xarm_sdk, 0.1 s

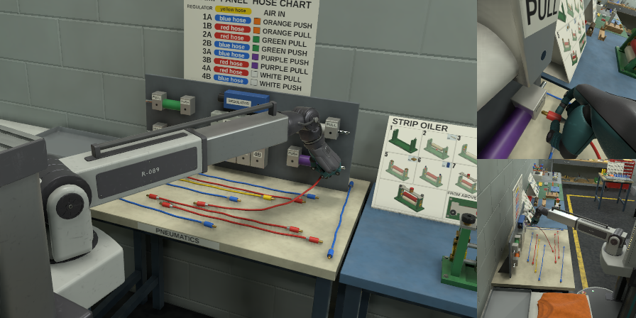R 839 -302 81, 31 32 -90, 17 -94 -28, 0, tips 18 36 105, 20 59 104, 7 32 68, -8 28 62, -17 31 54. Base. Camera -561 -793 719, 80 46 -38, 51 -86 4
arm.set_servo_cartesian([838.8, -301.6, 80.8, -162.7, -20.2, 4.1])
arm.set_gripper_position(0)
arm.move_thumb(17.7, 35.8, 104.7)
arm.move_index(20.2, 59.0, 103.7)
arm.move_middle(6.8, 31.7, 68.2)
arm.move_ring(-7.7, 28.2, 62.3)
arm.move_little(-17.1, 31.0, 54.4)
base.move(0.0, 0.0, 0.0)

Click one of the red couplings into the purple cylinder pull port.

arm.set_servo_cartesian([838.9, -301.6, 80.6, -162.7, -20.2, 4.1])
arm.move_thumb(19.0, 48.0, 96.6)
arm.move_index(21.3, 46.4, 96.0)
arm.move_middle(6.9, 32.8, 68.8)
arm.move_ring(-8.5, 28.3, 61.7)
arm.move_little(-16.9, 31.1, 55.6)
base.move(0.0, 0.1, 0.0)
